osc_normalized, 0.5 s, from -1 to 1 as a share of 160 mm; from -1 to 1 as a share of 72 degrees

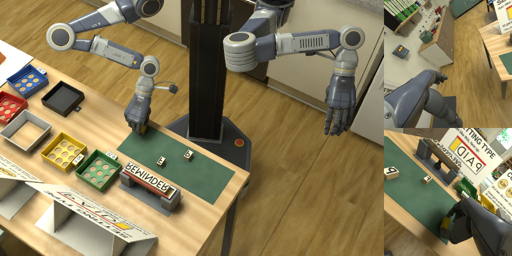R 348 -193 20, 0 0 -100, 96 -29 0, 15, tips 15 26 125, 15 68 126, 6 43 74, -10 40 66, -21 39 60. L 422 398 300, 0 0 -100, -100 0 0, 96, tips 15 12 123, 21 -106 124, 4 -106 125, -13 -107 122, -28 -104 102. Base. Camera 1327 100 1408, -59 -7 -81, -13 99 1

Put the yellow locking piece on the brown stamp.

[0.084, 0.041, 0.316, -0.004, 0.005, -0.007, 1.00, 0.006, 0.080, -0.027, 0.013, -0.080, -0.025, 0.001, 0.000, -0.025, 0.000, 0.000, -0.031, 0.005, 0.003, -0.030, 0.000, 0.000, 0.000, 0.000, 0.000, 0.000, -1.00, 0.000, 0.000, 0.000, 0.000, 0.000, 0.000, 0.000, 0.000, 0.000, 0.000, 0.000, 0.000, 0.000, 0.000, 0.000, 0.000, 0.000, 0.000]
